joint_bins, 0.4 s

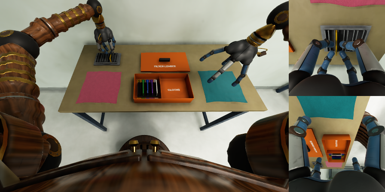R joints 84 81 -76 121 100 -99 -98, 520 -417 1060, 0 22 -97, -71 68 16, 195, tips 0 -110 179, 109 0 179, 0 109 179, -109 0 179. L joints 37 87 -92 71 88 -87 -11, 831 278 950, -1 0 -100, -71 70 0, 32, tips 0 26 179, 26 0 179, 0 -26 179, -26 0 179. Torso joints 302. Base. Head 0 61. Camera 102 -1 1528, 48 0 -88, 0 -100 0

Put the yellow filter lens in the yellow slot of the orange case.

128 128 128 128 128 128 128 255 128 128 128 128 128 128 128 128 128 128 128 128 127 125 125 127 125 132 128 42 128 128 128 128 128 128 128 128 128 128 128 128 129 128 128 128 128 128
